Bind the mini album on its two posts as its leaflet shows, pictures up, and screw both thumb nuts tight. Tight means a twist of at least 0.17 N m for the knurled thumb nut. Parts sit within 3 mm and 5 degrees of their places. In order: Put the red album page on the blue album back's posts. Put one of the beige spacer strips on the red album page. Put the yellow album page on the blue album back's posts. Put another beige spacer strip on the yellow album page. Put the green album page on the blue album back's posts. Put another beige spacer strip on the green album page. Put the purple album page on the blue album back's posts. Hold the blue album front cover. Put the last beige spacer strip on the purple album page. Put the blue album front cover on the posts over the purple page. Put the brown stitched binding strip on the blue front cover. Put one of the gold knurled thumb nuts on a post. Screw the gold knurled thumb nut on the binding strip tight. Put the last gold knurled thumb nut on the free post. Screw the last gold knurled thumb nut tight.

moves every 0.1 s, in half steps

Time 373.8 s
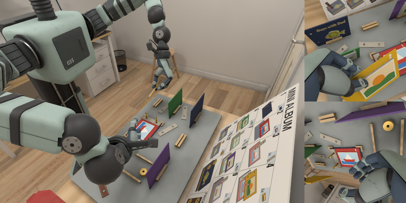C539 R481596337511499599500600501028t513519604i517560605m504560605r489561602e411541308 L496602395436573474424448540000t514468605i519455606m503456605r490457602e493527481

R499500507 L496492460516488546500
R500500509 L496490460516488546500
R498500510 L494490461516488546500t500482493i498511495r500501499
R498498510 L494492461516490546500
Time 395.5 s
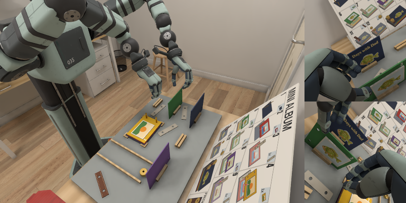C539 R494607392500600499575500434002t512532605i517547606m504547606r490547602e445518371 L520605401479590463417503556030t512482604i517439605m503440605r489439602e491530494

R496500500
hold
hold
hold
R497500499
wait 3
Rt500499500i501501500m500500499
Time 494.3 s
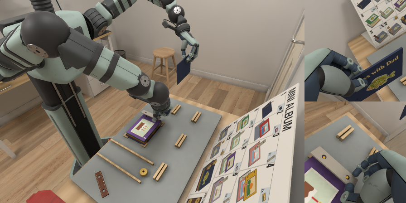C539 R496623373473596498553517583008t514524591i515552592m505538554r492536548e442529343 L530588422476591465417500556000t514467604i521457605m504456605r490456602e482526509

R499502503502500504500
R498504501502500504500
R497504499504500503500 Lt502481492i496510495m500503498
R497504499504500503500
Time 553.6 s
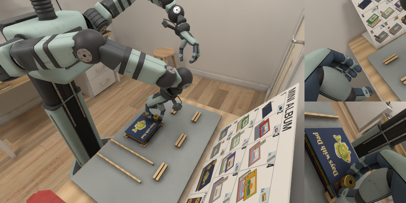C539 R494622374500600500403500524022t513519604i520553605m505553606r492534555e454544365 L530588423477591465417500556030t513482604i518439605m503439605r489439602e481524509

R499500498500514500500i500495500
R498500501500530500500t500505499i500498499m500496499
R498498501500554500500t501510498i499496498m500493498r500500498
R498498501500574500500t501513497i499495497m500492497
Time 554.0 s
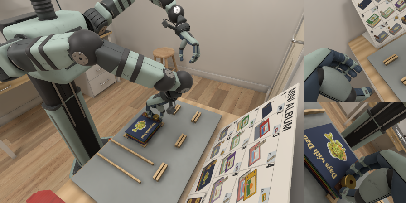C539 R494622374499600500414500551019t513521604i520552605m506552605r492534554e453543360 L530588423477591465417500556030t513482604i518439605m503439605r489439602e481524509

R499498498500588500500t501510498i499495499m499493498r500500497
R499496498499598498500t501511498i499495499
R497496499499602498500t501512497i499494498m499492497r500500498
R497498499501604497500t501512497i499493497m500491496r500500498
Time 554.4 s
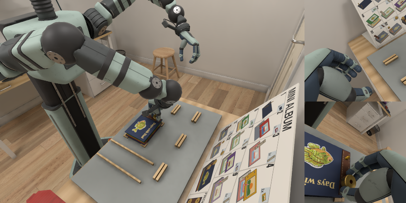C539 R494622374499600499468500595018t513522604i520552605m505552606r492534552e447535347 L530588423477591465417500556030t513482604i518439605m503439605r489439602e481524509

R498498496502604499500i499493498r500500498e454462434
R498498496500602500500r500500498
R499498498500602500500r500500498e457474448
R499498498500602500500
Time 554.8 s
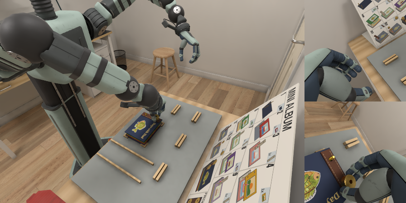C539 R494622374499600500541500591018t513521604i520552605m505552605r492534549e437527335 L530588423477591465417500556030t513482604i518439605m503439605r489439602e481524509

R496498497499602498500
R496498497499602498500t501513497i498494498r500501499
R496500497500602500500
R496500497498600501500
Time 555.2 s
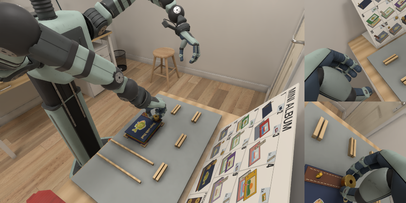C539 R495622374499600501592500539018t513522604i520552605m505552605r492535548e433522333 L530588423477591465417500556030t513482604i518439605m503439605r489439602e481524509

R495500498498598501500e528484557
R495500498498598501500t501512497r500501499
R495502498498598501500
R497500499497598499500
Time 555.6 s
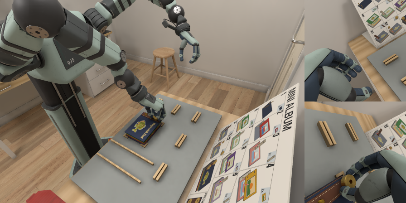C539 R494622374499600501595501470018t513522604i520552605m505552605r492535547e440519348 L530588423477591465417500556030t513482604i518439605m503439605r489439602e481524509

R497500499497600499500
R495500498498600501500
R496500500500594500500
R496500500500580500500
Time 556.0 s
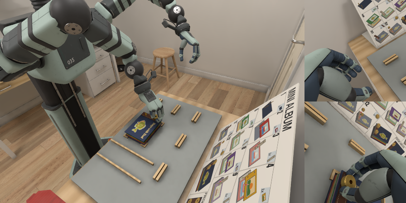C539 R494622374500600500554500416018t513521604i520552605m505552605r492536547e448524366 L530588423477591465417500556030t513482604i518439605m503439605r489439602e481524509

R496498500500554500500t500508498i500496499m500494498r500501500
R496498500498534501500t500506498i500497499m500495498
R498500501498516501500t500502500i500499500m500499500r499500500
Rt501500500i499500500m499500500r500499500
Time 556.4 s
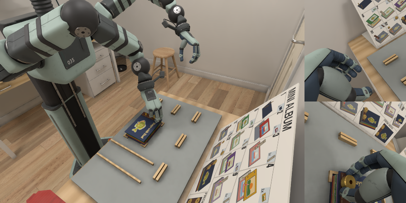C539 R495622373500600500535500406020t512520604i520552605m505553606r491536547e450528372 L530588423477591465417500556030t513482604i518439605m503439605r489439602e481524509

Rt501500500i499501500m500501500
Rt501500500i500501500
Rt500499500i500501500m500501500
Rt500497500i500504500m500503500
Rt500494500i500509500m500509499r500499503
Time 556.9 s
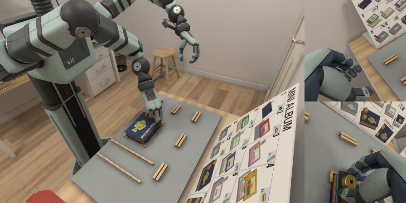C539 R495622374499600500535500406025t512518604i520556606m505556606r492535547e450528372 L530588423477591465417500556030t513482604i518439605m503439605r489439602e481524509

Rt500496500r500499504
Rt500499500i500504500m500505500r500499505
R496498497m500501500r500499505
Rr500500504
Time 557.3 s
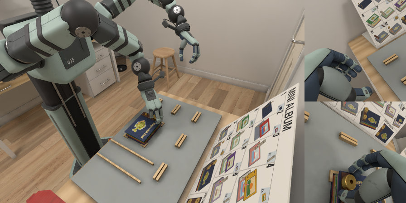C539 R494622374499600500535500406034t512516604i520562606m505562605r492534553e450528372 L530588423477591465417500556030t513482604i518439605m503439605r489439602e481524509

R497498499502496499500t500501500
R497498499502480499500e497496481
R496498500500458500500r500500501
R496498497500426500500
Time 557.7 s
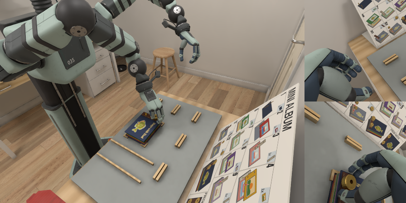C539 R494622374499600500554500416033t512516604i520562606m505562605r492534555e449526369 L530588423477591465417500556030t513482604i518439605m503439605r489439602e481524509

R497500499500402500500
R496500500502394499500
R496500500502398499500
R497498499502400499500
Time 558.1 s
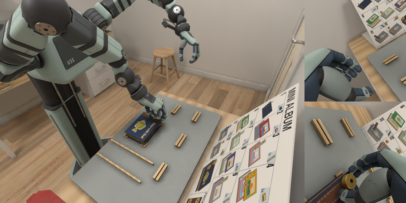C539 R494622374499600500597501476033t512516604i520562606m505562605r492534555e442520352 L530588423477591465417500556030t513482604i518439605m503439605r489439602e481524509

R500500500502402499500e459510398
R500498500502400499500
R499500498502394499500
R497500499502388499500
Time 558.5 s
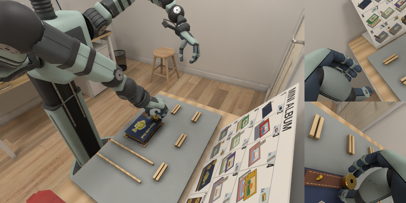C539 R494622374499600500588501548033t512516604i520562606m505562605r492534555e434522335 L530588423477591465417500556030t513482604i518439605m503439605r489439602e481524509

R498498501502384499500
R498498501502382499500
R498498501500384500500
R497498499500384500500
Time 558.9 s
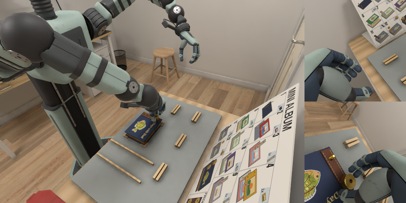C539 R495622374500600500522500598033t512516604i520562606m505562605r492534555e438527336 L530588423477591465417500556030t513482604i518439605m503439605r489439602e481524509

R496498500501384502500
R496500500501384502500
R494498501500384500500
R493498499500386500500
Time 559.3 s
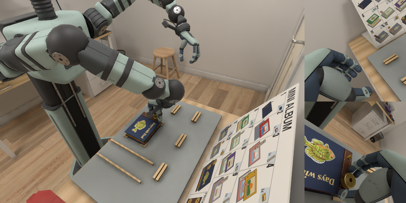C539 R494622374500600500442500581033t512516604i520562606m505562605r492534556e448537349 L530588423477591465417500556030t513482604i518439605m503439605r489439602e481524509

R492498497500388500500
R495498498498400501500
R495498498498426501500e514526556
R495498498500454500500t500503500i500496500m500497500
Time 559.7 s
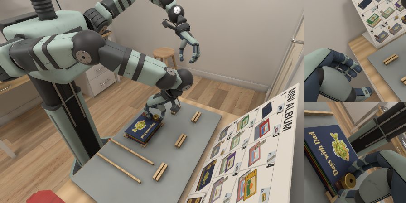C539 R494622374500600500404500529033t513517604i520562606m505562605r492534556e453544363 L530588423477591465417500556030t513482604i518439605m503439605r489439602e481524509

R495498498500480500500t500505500i500494500m500495500
Ri500494500m500495500
Rt500504500i500494500m500495500
Rt500499500i500494500m500495500
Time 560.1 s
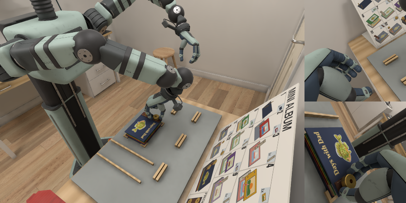C539 R494622374500600500403500524022t512521605i520555606m505556605r492534556e454545365 L530588423477591465417500556030t513482604i518439605m503439605r489439602e481524509

Ri500494500m500495500
Ri500499499m500495500
R497498499t500502500i500497499m500499500
Rt501508499i499495499m500499499r500500499
Rt501513497i499492498m500496498r500500497
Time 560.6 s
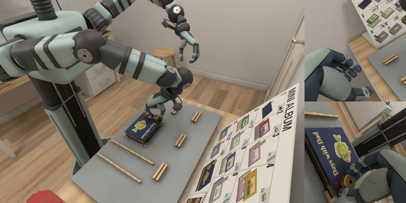C539 R494622374500600500403500525020t513520605i520553606m505553606r492534555e454545365 L530588423477591465417500556030t513482604i518439605m503439605r489439602e481524509

Rt501511498i499493498
Ri499493498
Rt501510498r500500498
R497498499500506500500i498493498m499495498r500500498
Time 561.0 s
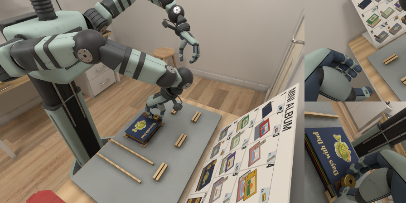C539 R494622374500600500403500525019t513521605i521552606m506553605r492534552e454545365 L530588423477591465417500556030t513482604i518439605m503439605r489439602e481524509

R499498498500514500500t501511497r500500498
R499498498500532500500i498492497r500500498
R497498499499554498500t501511497r500500498
R497498499499576498500t501512497i499491497m500493497r500500498
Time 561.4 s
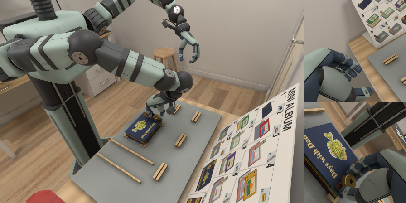C539 R494622374500600499415500552018t512522604i520552606m505553605r492534549e453543360 L530588423477591465417500556030t513482604i518439605m503439605r489439602e481524509

R497498499502590499500r500501498
R499498498502600499500t502513497i498491497
R499498498500604500500
R497498499500602500500
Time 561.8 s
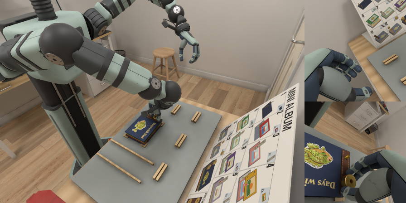C539 R494622374499600500470500595017t511522604i520552606m505553605r492535548e446535346 L530588423477591465417500556030t513482604i518439605m503439605r489439602e481524509

R499498498500602500500r500501499
R499498498499602498500
R499498498499602498500e457474450
R499498498500602500500
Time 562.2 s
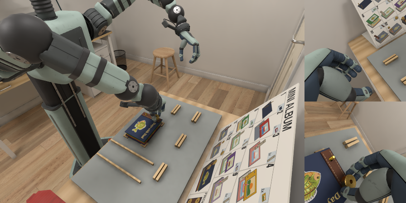C539 R494622374499600500543501591018t511522604i520552605m505553605r492536547e437527335 L530588423477591465417500556030t513482604i518439605m503439605r489439602e481524509

R499498498500602500500
R499500498499602498500t504513496
R499500498499602498500
R499500498499602498500
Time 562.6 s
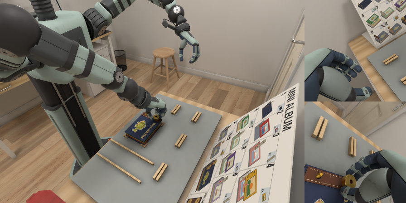C539 R494622374499600500593501538017t512522604i520552605m505553605r492536547e433523333 L530588423477591465417500556030t513482604i518439605m503439605r489439602e481524509

R496500497500600500500
R496500497500598500500e539492574
R499500498500598500500
R499498498498598501500
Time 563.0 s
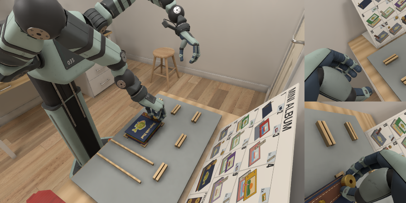C539 R495622374499600501595501468017t513522604i520552605m505552605r492536547e440520348 L530588423477591465417500556030t513482604i518439605m503439605r489439602e481524509

R497498499498600501500
R497500499497598499500
R497500499499592498500
R496498497500578500500
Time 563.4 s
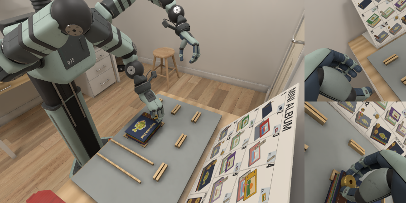C539 R495622373500600500554500416017t512522604i520552605m505552605r492536547e448525366 L530588423477591465417500556030t513482604i518439605m503439605r489439602e481524509

R497498499500554500500
R497498499500532500500t501509498i499495499m500497499
R497500499500516500500t500502500i500499500m500499500
Rt500499500i500501500m500501500
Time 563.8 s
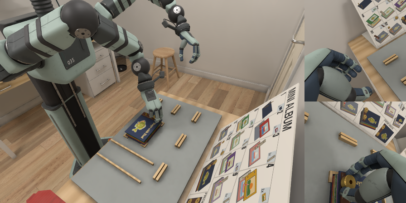C539 R495622373500600500535500406019t512520604i520552606m505553605r492536547e450529371 L530588423477591465417500556030t513482604i518439605m503439605r489439602e481524509

hold
Rt501500500i500501500m500501500
Rt501499500i500501500m500501500
Rt501497500i500504500m500504500
Rt501494500i500509500m500508500r500499503
Rt500496500r500498505
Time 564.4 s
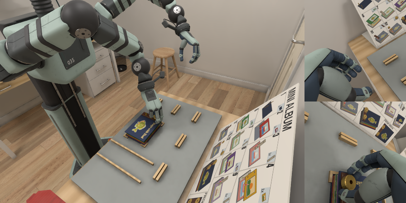C539 R495622373500600500535500406031t513516604i520559606m505559605r492535548e450529372 L530588423477591465417500556030t513482604i518439605m503439605r489439602e481524509

Rt500499500r500498506
Rt500501500r500499505
hold
R497498499500494500500t500501500r500500502
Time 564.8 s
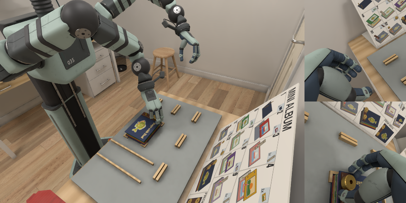C539 R495622373500600500536500407033t513516604i520562606m505562605r492534554e450529372 L530588423477591465417500556030t513482604i518439605m503439605r489439602e481524509

R497498499500478500500
R497498499500454500500r500500501e492484466
R497500499500424500500
R497500499502402499500m501500500
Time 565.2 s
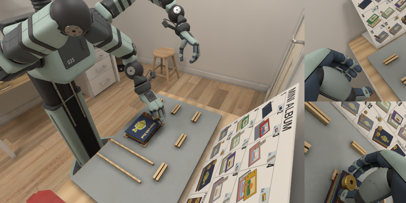C539 R495622374499600499571500429033t513516604i520562606m505562605r492534555e448525365 L530588423477591465417500556030t513482604i518439605m503439605r489439602e481524509

R497498499502394499500
R496498500502398499500
R496498502502400499500
R498498501502400499500
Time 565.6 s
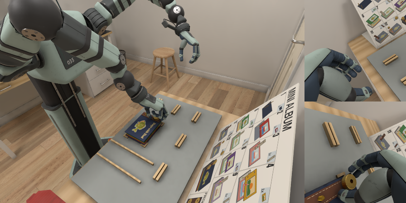C539 R495622374500600500600500496033t513516604i520562606m506562605r492534555e439520345 L530588423477591465417500556030t513482604i518439605m503439605r489439602e481524509

R498498501500396500500e459520413
R500498500501390502500
R499498498503384501500
R499496498502384499500
